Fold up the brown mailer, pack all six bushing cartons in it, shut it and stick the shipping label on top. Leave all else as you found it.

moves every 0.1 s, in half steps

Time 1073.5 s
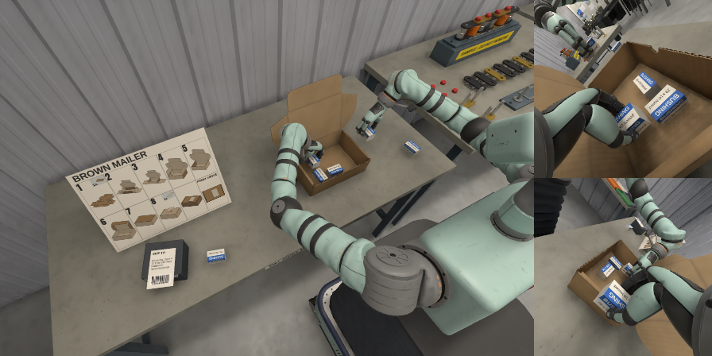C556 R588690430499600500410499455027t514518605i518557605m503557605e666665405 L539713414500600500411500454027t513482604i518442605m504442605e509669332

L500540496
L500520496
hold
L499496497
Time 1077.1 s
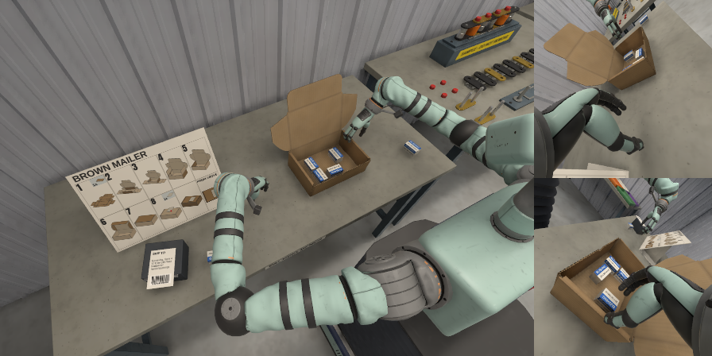C556 R581694428499600501411500454043t513511605i518567605m503567605e658667404 L486693360499600501451500413055t512494604i518427605m504427605e481652270

R607502506 L447502437500468500500
R606504508 L446504434500468500500
R607504511t500501500 L446504431497468501500
R609504511e575500481 L446506429497468501500
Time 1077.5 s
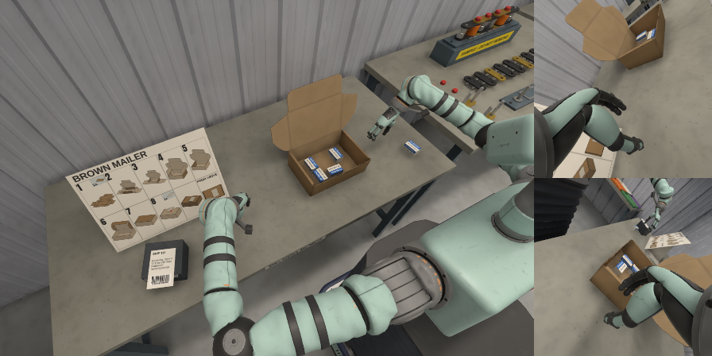C556 R604695430499600501411499454043t513511605i518567605m503567605e678667402 L474694345499600500474500403055t512494604i518427605m504427605e484642255

R611502512e573498477 L446508429500468500500
R611502512 L446506434500468500500
R610506510 L448504439497470501500
R606508508 L449502442497470501500
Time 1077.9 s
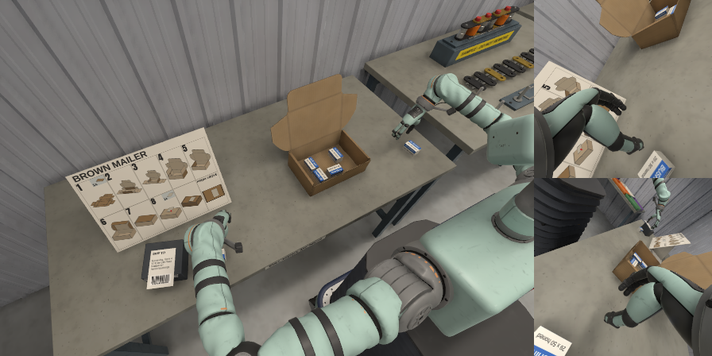C556 R627696432499600500411499454043t513512605i518567605m503567605e695666395 L461696332499600500498500400055t512494604i518427605m504427605e488634245

R600506507 L450500445500472500500
R588504505 L455500447500474500500e513500475
R571500503 L464502452499478502500e510500480
R542498502 L480502469499488502500e506502489
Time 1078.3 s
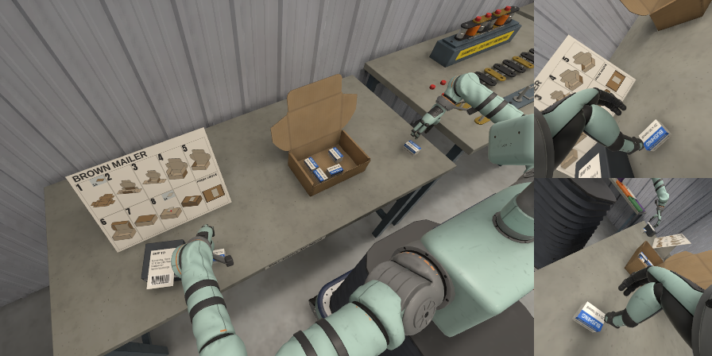C556 R645697433499600500411499454043t513512605i518567605m503567605e706662389 L452696321499600500516500401055t512494604i518427605m504427605e491634238

hold
R502500501
hold
hold
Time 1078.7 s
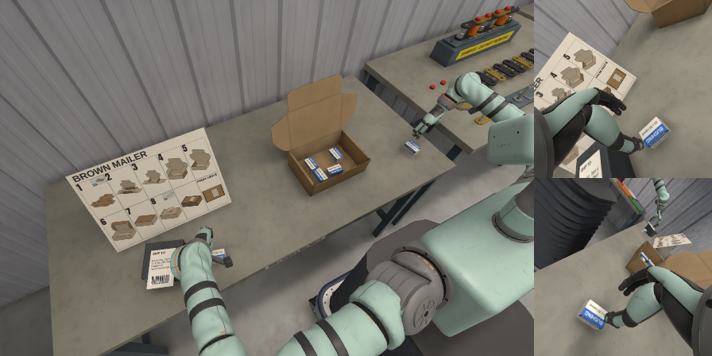C556 R645697434499600500411499454043t513512605i518567605m503567605e707662389 L452696321499600500516500401055t512494604i518427605m504427605e492634238

hold
hold
R504498497
hold
